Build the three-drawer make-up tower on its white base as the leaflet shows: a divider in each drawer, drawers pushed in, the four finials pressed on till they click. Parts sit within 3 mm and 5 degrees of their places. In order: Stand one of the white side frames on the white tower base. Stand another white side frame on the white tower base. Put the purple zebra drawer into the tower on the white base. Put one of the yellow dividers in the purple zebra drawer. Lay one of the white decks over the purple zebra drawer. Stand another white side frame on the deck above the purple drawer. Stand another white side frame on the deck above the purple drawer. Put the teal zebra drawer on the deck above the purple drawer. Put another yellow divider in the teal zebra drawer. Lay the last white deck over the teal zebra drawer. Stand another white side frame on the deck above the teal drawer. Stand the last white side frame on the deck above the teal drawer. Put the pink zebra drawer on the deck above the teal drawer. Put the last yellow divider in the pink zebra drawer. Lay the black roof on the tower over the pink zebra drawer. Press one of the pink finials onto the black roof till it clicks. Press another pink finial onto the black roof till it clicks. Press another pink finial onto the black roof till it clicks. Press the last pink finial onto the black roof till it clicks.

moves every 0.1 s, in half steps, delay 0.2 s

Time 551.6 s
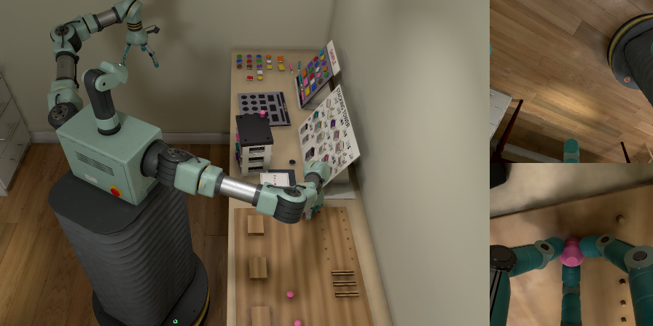C547 R570838493500600500577500436016t500485645i514508645m486508645e538751436 L394769644500600500588500453142t500582647i571459647m429459647e337721603

R498422499m525486482
R497406501
R491408508
R482422520t500521487i473484480m527485480
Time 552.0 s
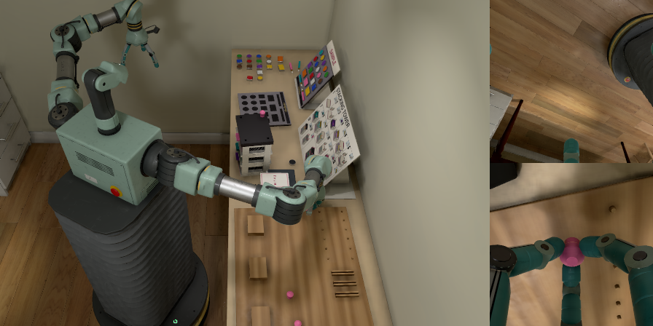C547 R570829493500600500577500436016t500484645i514508645m486508646e538749434 L394769644500600500588500453142t500582647i571459647m429459647e337721603

R474448529t500524485i470482476m530483476
R474468533t500520489i475485482m525486482
R479486525
hold
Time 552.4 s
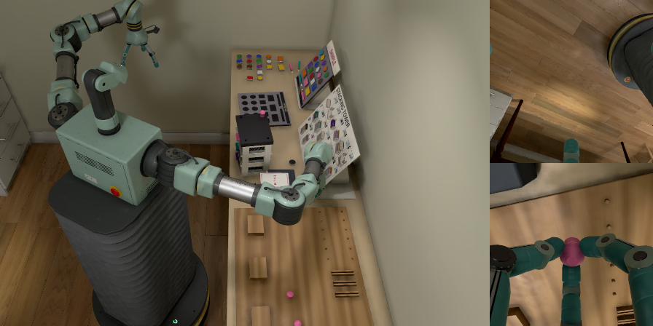C547 R568815496500600500577500436016t500485645i514509645m487508645e537747433 L394769644500600500588500453142t500582647i571459647m429459647e337721603

hold
hold
hold
hold
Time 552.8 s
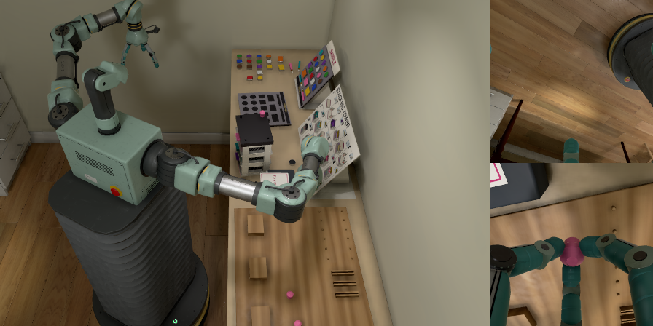C547 R566814499500600500577499436016t500485645i514509645m486508646e538747434 L394769644500600500588500453142t500582647i571459647m429459647e337721603

R486484517
R470470536
R452450560
R442440573500498500500
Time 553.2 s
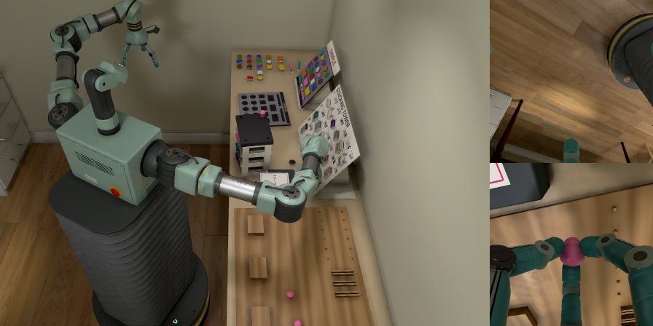C547 R565813500500600500577500436016t500485645i514509645m486508646e538747435 L394769644500600500588500453142t500582647i571459647m429459647e337721603

R433432584e520490569
R431430588
R430428589500498500500
R431430588
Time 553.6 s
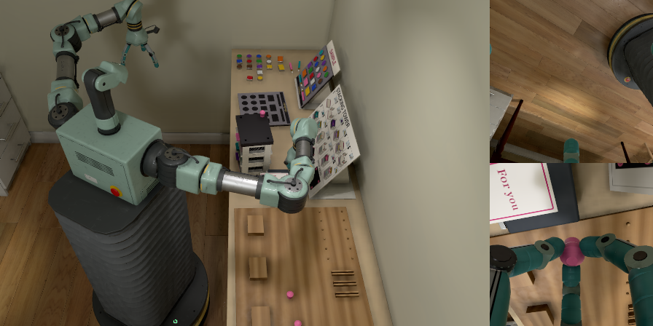C547 R555803513500600500577500436016t500485645i514509645m487508646e541747443 L394769644500600500588500453142t500582647i571459647m429459647e337721603

R429430588500498500500
R429432588500498500500
R427440592
R425450595500498500500
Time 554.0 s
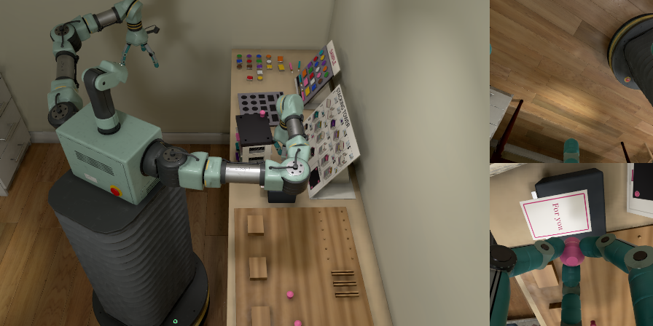C547 R543791529500600500578499437016t500485645i514509645m487508645e543743457 L394769644500600500588500453142t500582647i571459647m429459647e337720603

R423462599i475484482m526487482
R419474601500498500500
R419486601
R419492601502498501500
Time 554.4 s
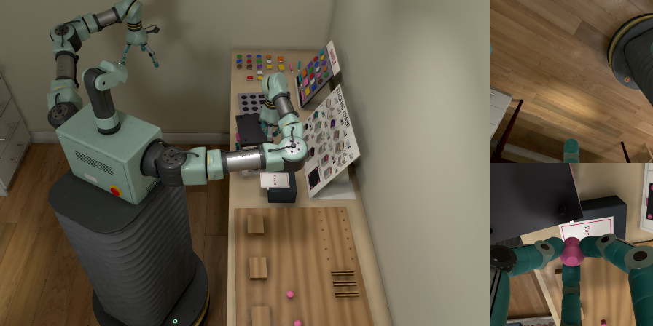C547 R530783547501600499579499438016t500485645i514509645m487508645e543739476 L393769644500600500588500453142t500582647i571459647m429459647e337720603

R421494602503496499500
R421496602
R423498599
R428502590
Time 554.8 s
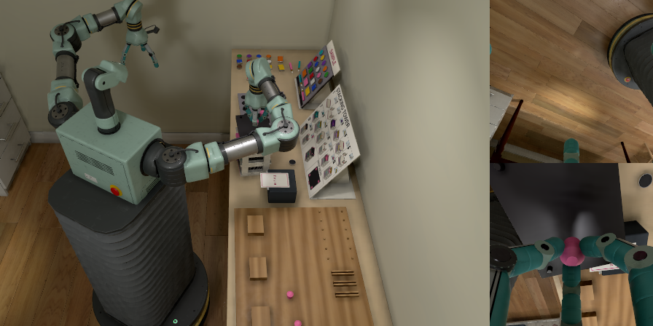C547 R516782565501600500580499440016t500485645i515508645m487508645e537738497 L393769644500600500588500453142t500582647i571459647m429459647e337720603

R444512569500498500500
R462520547
R480518523
hold
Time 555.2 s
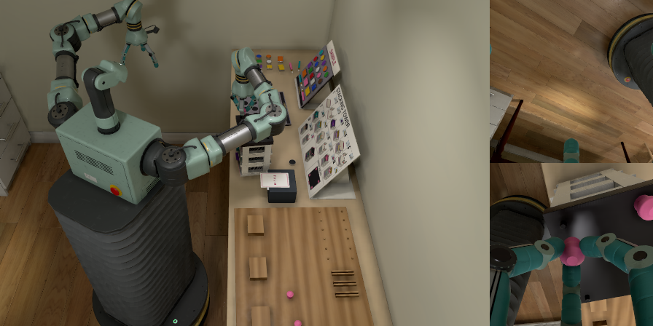C547 R504783580501600499580499440016t500485645i515508645m487508645e529737514 L393769644500600500588500453142t500582647i571459647m429459647e337720603

R499500497503500499500
hold
hold
R501506494
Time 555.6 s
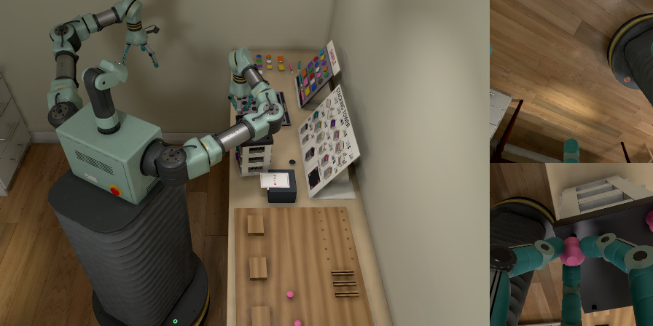C547 R503785582501600500580499441016t500485645i515508645m487508645e527738517 L393769644500600500588500453142t500582647i571459647m429459647e337720603

R504512493499500502500
R504516493
R503514495
R500512496
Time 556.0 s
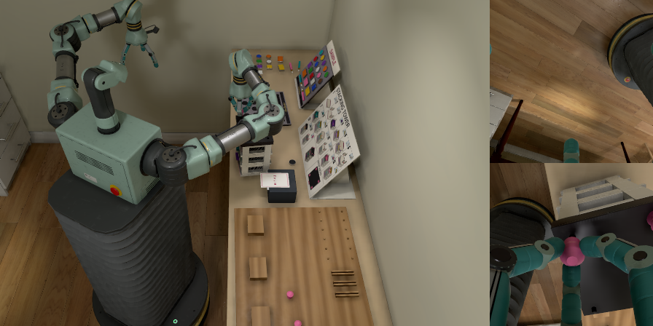C547 R503786582501600500580499441016t500485645i515508645m487508645e527739517 L393769644500600500588500453142t500582647i571459647m429459647e337720603

R499510497
hold
R499502497
hold
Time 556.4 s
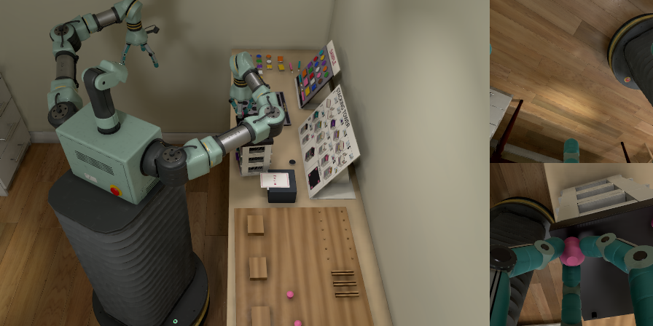C547 R503789582500600500580499441016t500485645i515508645m487508645e527741516 L393769644500600500588500453142t500582647i571459647m429459647e337720603

hold
Ri476483482m526488482
hold
R500498496
R501498494
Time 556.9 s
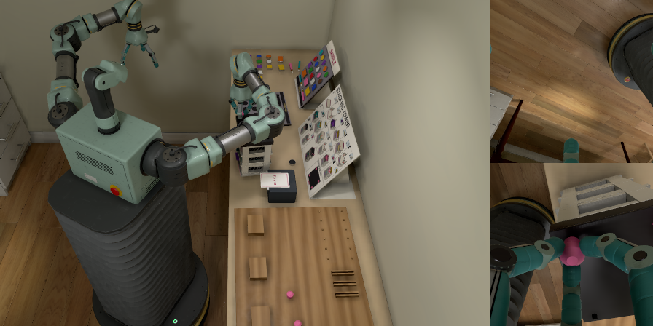C547 R503789582500600500580499441016t500485645i515508645m487508645e527741516 L393769644500600500588500453142t500582647i571459647m429459647e337720603

hold
hold
hold
R499504497
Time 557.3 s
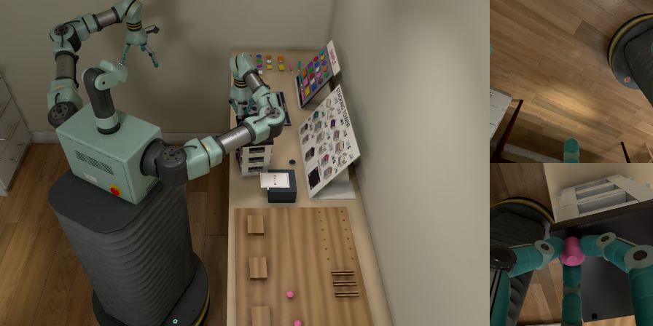C547 R503789581500600500580499441016t500485645i515508645m487508645e528741516 L393769644500600500588500453142t500582647i571459647m429459647e337720603

R499508497
R499512497
R500512496
R500512496t500523486i471482478m528486480
R501510494500500500500t500526483i468481474m531484476
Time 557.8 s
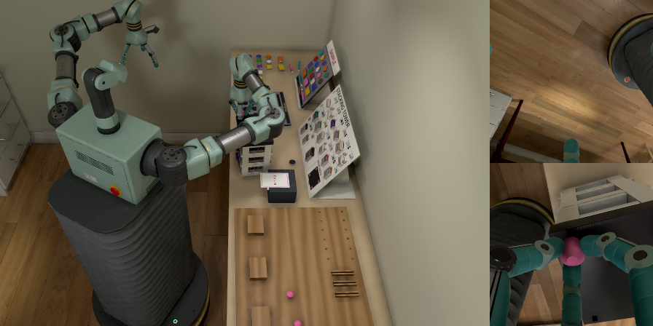C547 R503790582500600500580500441016t500485645i515508645m487508645e528742516 L393769644500600500588500453142t500582647i571459647m429459647e337720603

R500504496t500528481i465479470m533482472
R501498494e497508505
R500492496
R500488496
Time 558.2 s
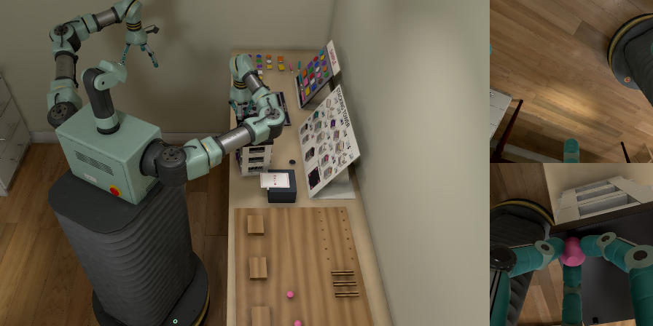C547 R503790582501600501580500441015t500485645i515508645m488508645e528742516 L393769644500600500588500453142t500582647i571459647m429459647e337720603

R500488496
Rt501523486i470482477m528485479
Rt501519489i474484482m524487484
Rt501519489
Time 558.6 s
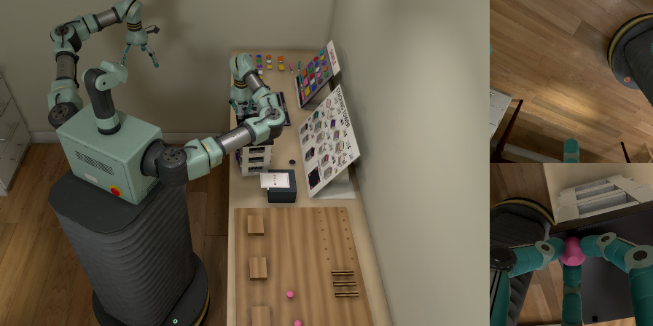C547 R503789581500600500580500441015t500485645i515508645m488508645e528742516 L393769644500600500588500453142t500582647i571459647m429459647e337721602

Rt501519489
hold
R499502497
R499506497
R499508497
hold
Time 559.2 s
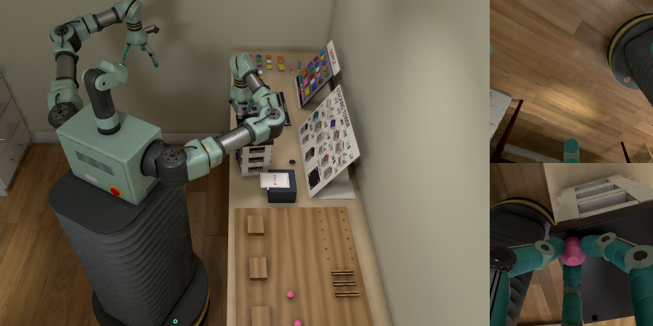C547 R503789581500600500580500441016t500485645i515508646m487508645e528742516 L393769644500600500588500453142t500582647i571459647m429459647e337721602

hold
Rt501523487i470482478m528485480
Rt501525484i467481473m531483476
Rt501528482i465479469m533482472
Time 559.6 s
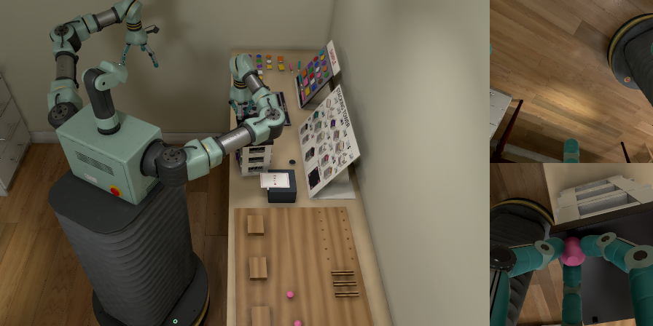C547 R503790581501600500580499441016t500485645i515508646m487508645e528743516 L393769644500600500588500453142t500582647i571459647m429459647e337721602

Rt501528481
Rt501522487i472484479m526486481
Rt500508497i489494495m510495495
Rt500499500i501500500m499500500
R500498496t500498500i502501500m498501500
R500496496t500497500i502501500m497502500
R500490496t500497500i503502500m497502500
R501480494t500491500i507505500m491505500
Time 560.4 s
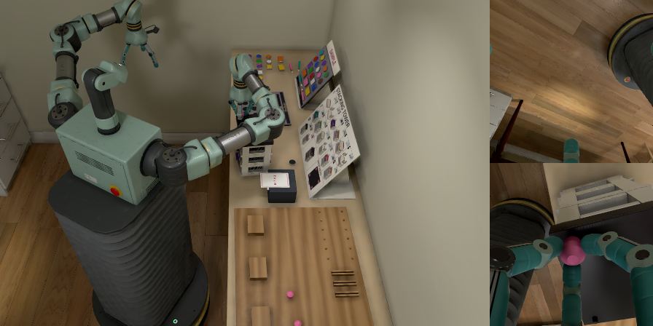C547 R503790581501600500580500441020t500483646i517509646m486509646e528743516 L393769644500600500588500453142t500582647i571459647m429459647e337721602

R501464494t500491501m492504501
R504452489
R513448473i502501501
R524454449500502500500
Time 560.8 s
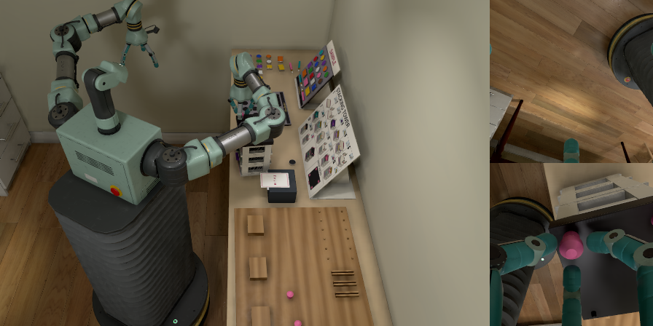C547 R503788581501600500580500441034t500475646i523513646m479513646e528741516 L393769644500600500588500453142t500582647i571459647m429459647e337721602

R540472419500506500500m499500500
R551492395502506501500
R558508379502508501500
R561514374500508500500e546522379
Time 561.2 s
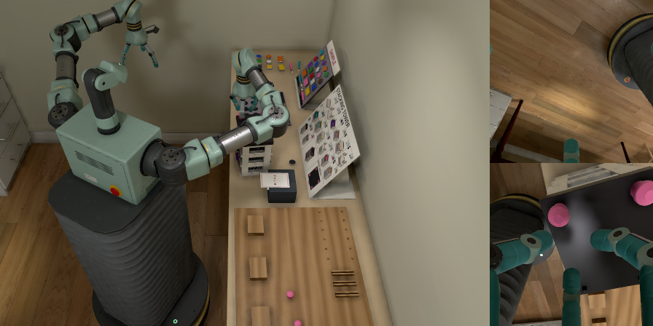C547 R507780574501600500580499440040t500472647i525514647m477514646e532736509 L393769644500600500588500453142t500582647i571459647m429459647e337721602

R559516373497508501500e538524377
R556516373497506501500
R552518373499506502500
R548522371500508500500
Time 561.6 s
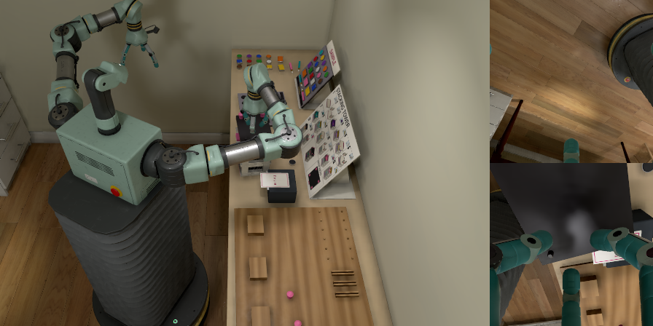C547 R518782552501600501577500436040t500472647i525514647m476514646e540739487 L393769644500600500588500453142t500582647i571459647m429459647e337721602

R545526369500508500500
R542528367498508499500
R539528368497506501500
R539530368500508500500
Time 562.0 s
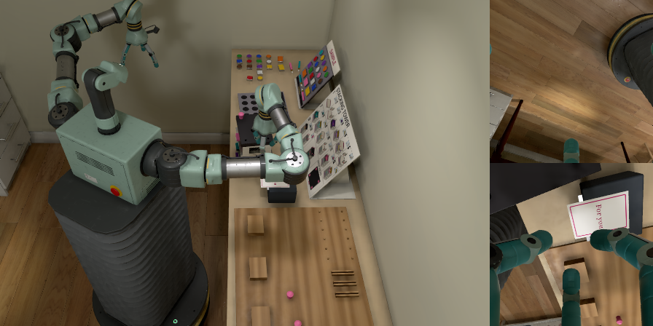C547 R527786530500600501574500433040t500472647i525514647m476514646e543742462 L393769644500600500588500453142t500582647i571459647m429459647e337721603

R536528369500508500500
R533530367500508500500
R528528366498506499500
R526530365500506500500
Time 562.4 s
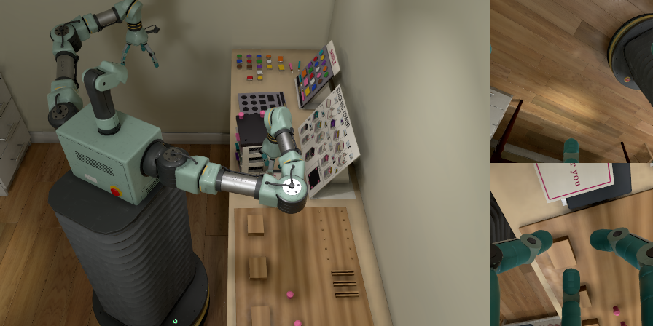C547 R534792507500600501571500429040t500472647i525514647m476514646e539744437 L394769644500600500588500453142t500582647i571459647m429459647e337721603

R524530366500506500500
R522530365499508502500e424494395
R519530366498508499500
R517530365500508500500
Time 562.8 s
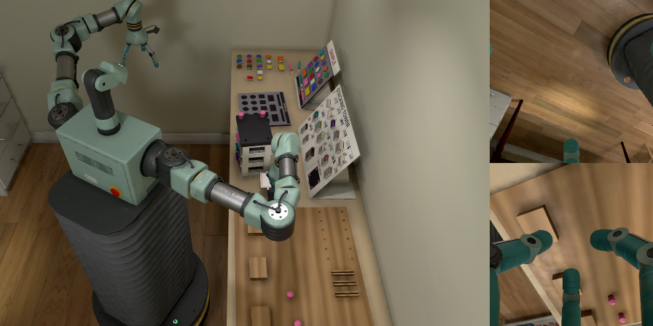C547 R540798483500600501568501427040t500472647i525514647m476514646e527742413 L394769644500600500588500453142t500582647i571459647m429459647e337721603

R514530363500506500500
R511530364500506500500e415492431
R509530364498506499500e417498439
R504530364498508499500
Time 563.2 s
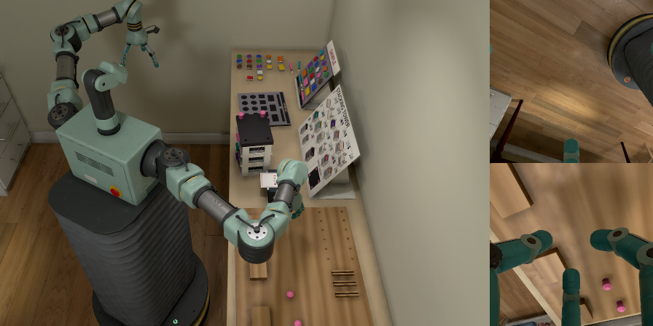C547 R543804459500600501564501424040t500472647i525514647m476514646e512740396 L394769644500600500588500453142t500582647i571459647m429459647e337721603

R502530363498508499500
R502530363500508500500e426498460
R501532365500506500500e434502467
R500536371500506500500e443508474
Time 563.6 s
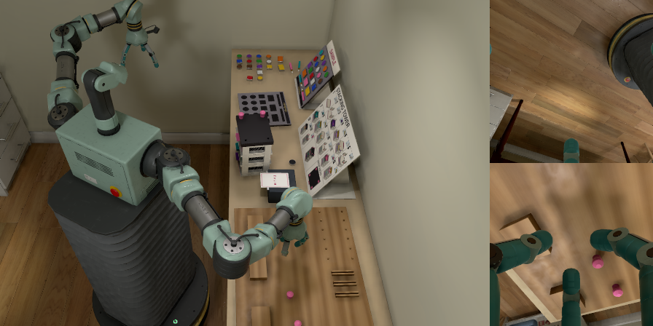C547 R545810435500600500561500421040t500472647i525514647m476514646e496739385 L394769644500600500588500453142t500582647i571459647m429459647e337721603

R501550394e462520483
R501566422498504499500e478534490
R499570458
R499566481
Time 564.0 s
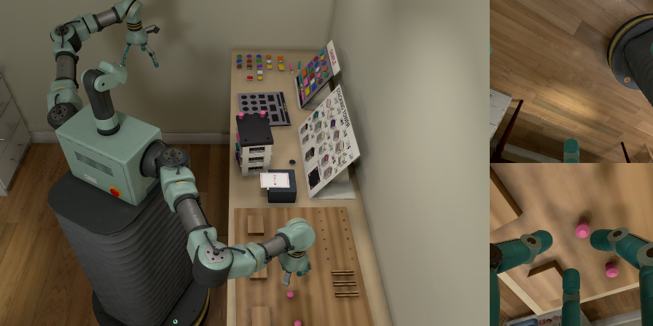C547 R546817413499600501558501419040t500472647i525514647m476514646e486741380 L393769644500600500588500453142t500582647i571459647m429459647e337721603

R498542496
hold
hold
hold
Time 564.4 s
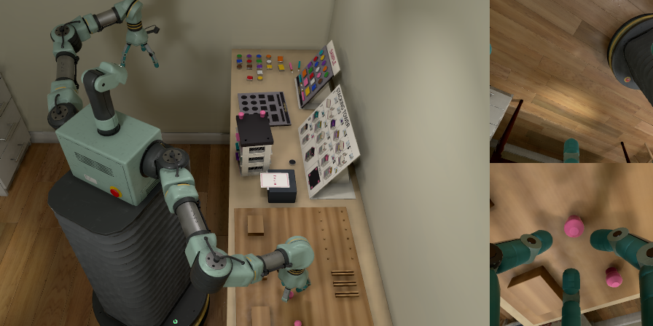C547 R546828407500600500557500418040t500472647i525514647m476514646e485747380 L394769644500600500588500453142t500582647i571459647m429459647e338721603

hold
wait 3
R497498501
hold
hold
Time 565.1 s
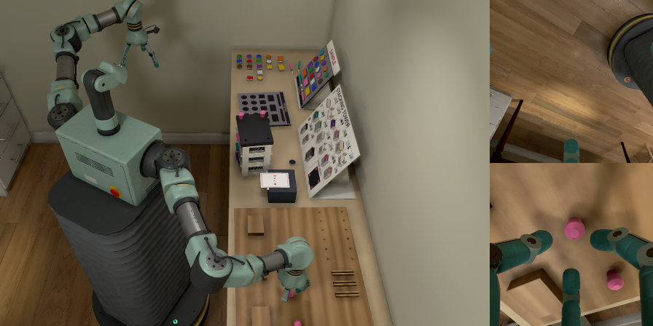C547 R546829408500600500557500418040t500472647i525514647m476514646e485747380 L394769644500600500588500453142t500582647i571459647m429459647e338721603

hold
R503512502
R507526504
R509534505
R505532503e510526506
R502530501
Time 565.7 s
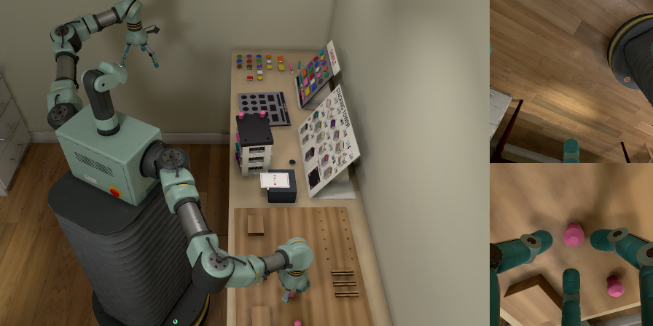C547 R547832408500600500557500418040t500472647i525514647m476514646e486748380 L393769644500600500588500453142t500582647i571459647m429459647e338721603

R497526501
R496516500
hold
hold
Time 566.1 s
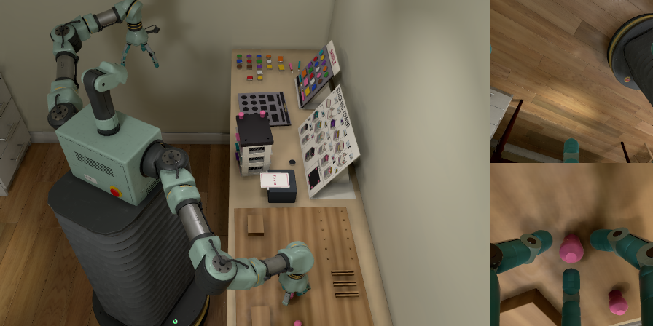C547 R547838409500600500557500418040t500472647i525514647m476514646e488752381 L394769644500600500588500453142t500582647i571459647m429459647e337721603

R498498499
hold
Rt500504500i496498500m503498500
Rt500512500i489494500m510494500
Rt500512500i489494500
Rt500506500i495497499m505497500
